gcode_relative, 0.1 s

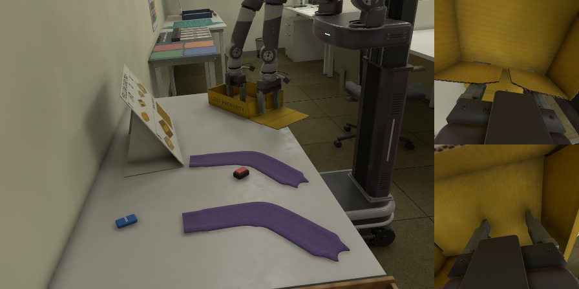R 509 -76 15, 0 0 -100, 53 -84 0, 79. L 393 104 29, 0 0 -100, -84 -54 0, 75. Base. Camera 673 1447 556, -3 -89 -45, -99 8 -8

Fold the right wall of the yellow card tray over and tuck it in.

T1 G91 G1 X0.0 Y0.0 Z0.0 A0.0 B0.0 C0.0 S79.5
T2 G91 G1 X5.1 Y-9.3 Z-0.5 A0.0 B0.0 C0.0 S82.5
